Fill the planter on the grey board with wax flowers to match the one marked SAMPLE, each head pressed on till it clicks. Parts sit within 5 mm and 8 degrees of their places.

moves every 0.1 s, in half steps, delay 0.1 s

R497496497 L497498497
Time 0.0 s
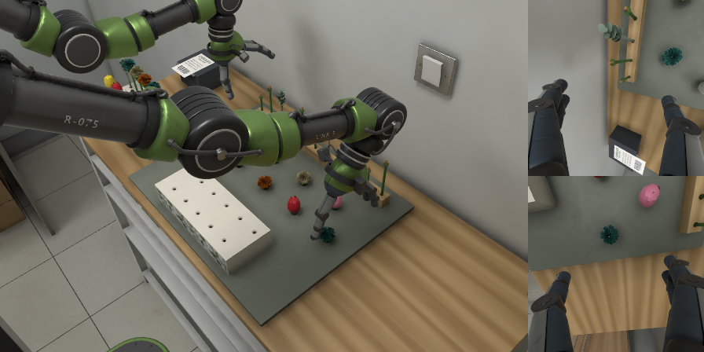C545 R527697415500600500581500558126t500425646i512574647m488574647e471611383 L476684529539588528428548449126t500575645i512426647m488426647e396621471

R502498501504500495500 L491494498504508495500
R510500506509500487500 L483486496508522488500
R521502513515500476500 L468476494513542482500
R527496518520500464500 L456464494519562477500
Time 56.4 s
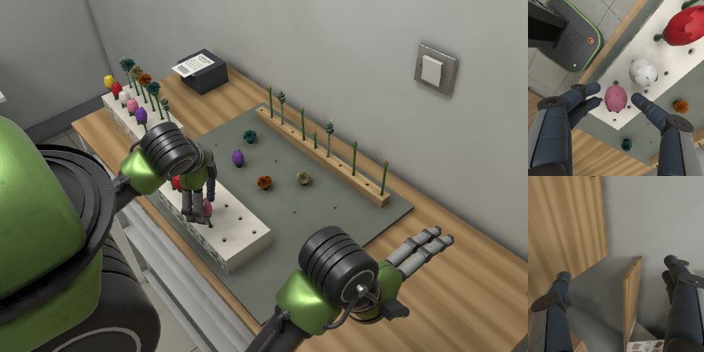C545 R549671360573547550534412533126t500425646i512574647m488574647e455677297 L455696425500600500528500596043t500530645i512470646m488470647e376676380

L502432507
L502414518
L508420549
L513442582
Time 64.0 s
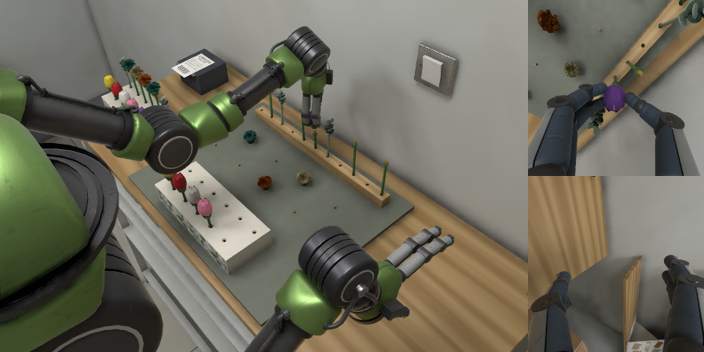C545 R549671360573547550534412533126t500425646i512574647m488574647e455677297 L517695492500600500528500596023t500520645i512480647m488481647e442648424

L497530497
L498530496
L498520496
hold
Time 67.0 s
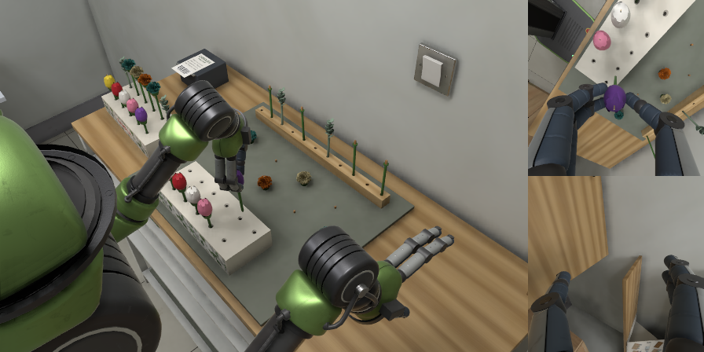C545 R549671360573547550534412533126t500425646i512574647m488574647e455677297 L471678423501600501528499596022t500520645i512480646m488481646e398676387

L463512449
hold
L491506489t500490497i500508497m500510497
hold
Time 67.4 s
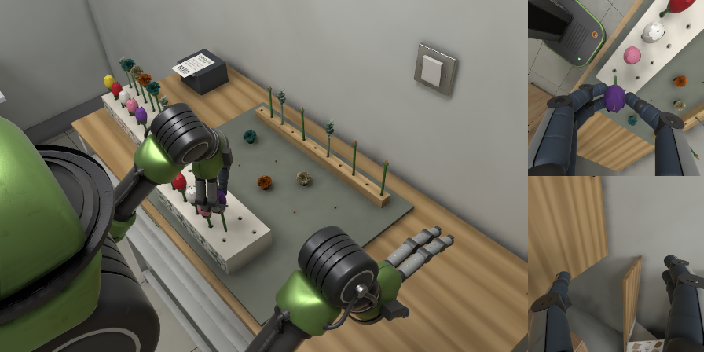C545 R549671360573547550534412533126t500425646i512574647m488574647e455677297 L465680414500600500528500596022t500520645i512480646m488481646e393677385

L497500497
hold
hold
hold
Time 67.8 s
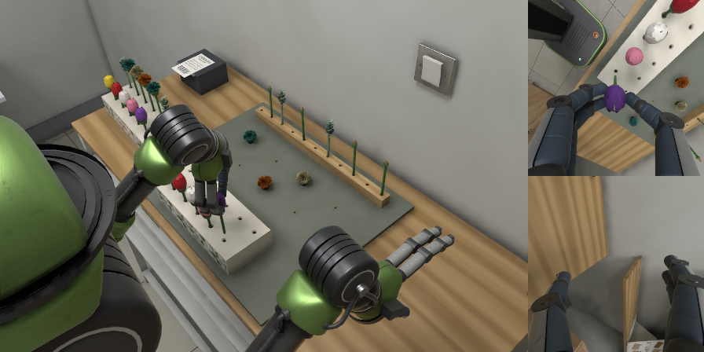C545 R549671360573547550534412533126t500425646i512574647m488574647e455677297 L465680414500600500528500596023t500520645i512480646m488481647e392677385

hold
L493510502
L489520503
L489528503
L493530502
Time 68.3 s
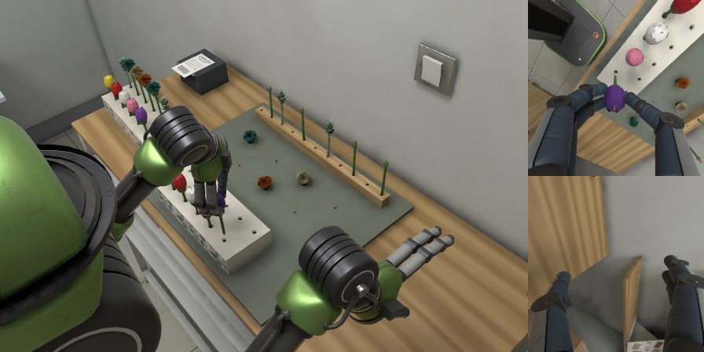C545 R549671360573547550534412533126t500425646i512574647m488574647e455677297 L464682414500600500527500596023t500520645i512480646m488481647e390677385

L496536502
L497544500
L497556497
L496562496t500492498i500506499m500507498
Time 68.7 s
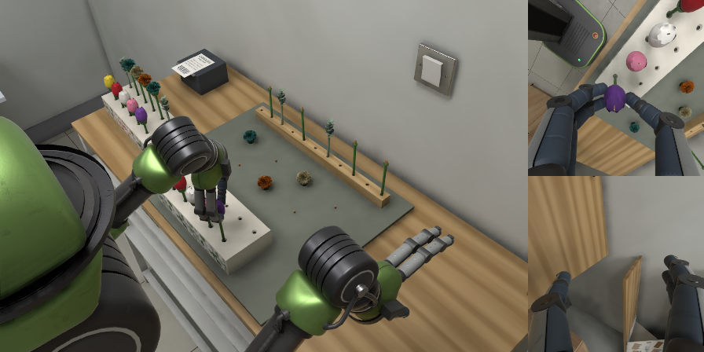C545 R549671360573547550534412533126t500425646i512574647m488574647e455677297 L464688415500600500528500596023t500520645i512480646m488481647e386677384

L496550496t500497499i500502499m500503499
L497532497t500501500i500499500m500499500
Lt500502500i500498500m500498500
Lt500503500i500497500m500497500
